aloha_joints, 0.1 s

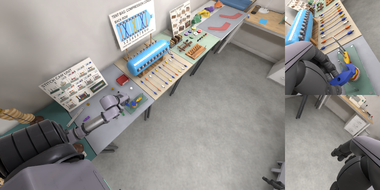R joints -8 58 125 41 -69 32, 455 -425 329, 0 0 -100, 100 0 0, 96, tips 15 -12 123, 26 105 124, 5 106 125, -16 106 122, -40 102 103. L joints -27 23 123 4 -61 28, 345 367 164, -1 0 -100, -98 -21 0, 14, tips 15 -32 124, 22 -61 125, 5 -61 125, -12 -43 55, -28 -40 51. Torso joints 802. Base. Head 45 62. Camera 205 45 916, 33 33 -88, 71 -71 0
[-0.470, 0.401, 2.151, 0.068, -1.064, 0.489, 0.14, 0.015, -0.032, 0.124, 0.022, -0.061, 0.125, 0.005, -0.061, 0.125, -0.012, -0.043, 0.055, -0.028, -0.040, 0.051, -0.135, 1.020, 2.181, 0.708, -1.199, 0.552, 1.00, 0.015, -0.012, 0.123, 0.026, 0.105, 0.124, 0.005, 0.106, 0.125, -0.016, 0.106, 0.122, -0.040, 0.102, 0.103, 0.802, 0.000, 0.000, 0.000, 0.786, 1.083]

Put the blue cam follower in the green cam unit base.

[-0.455, 0.499, 2.128, 0.235, -1.000, 0.358, 0.00, 0.016, -0.044, 0.120, 0.022, -0.055, 0.123, 0.005, -0.055, 0.123, -0.012, -0.042, 0.056, -0.028, -0.040, 0.051, -0.134, 1.021, 2.181, 0.708, -1.198, 0.552, 1.00, 0.015, -0.012, 0.123, 0.026, 0.105, 0.124, 0.005, 0.106, 0.125, -0.016, 0.106, 0.122, -0.040, 0.102, 0.103, 0.802, 0.000, 0.000, 0.000, 0.788, 1.080]
